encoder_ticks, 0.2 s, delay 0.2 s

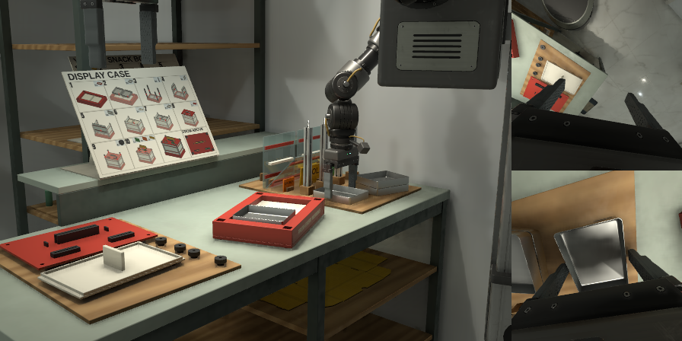R joints 65 67 -113 102 -47 -18 139, 347 -474 32, 0 0 -100, 32 95 0, 109. L joints -29 132 28 118 -64 28 145, 432 421 427, 0 0 -100, 0 100 0, 110. Torso joints 915. Base. Camera -50 1121 454, 37 -90 -22, -92 -38 0
2791,2808,766,3210,1519,1844,3630,109,1720,3555,2365,3391,1319,2362,3703,110,915,0,0,2048

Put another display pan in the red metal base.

2790,2808,766,3211,1518,1843,3631,97,1720,3555,2365,3391,1319,2362,3703,110,915,0,0,2048
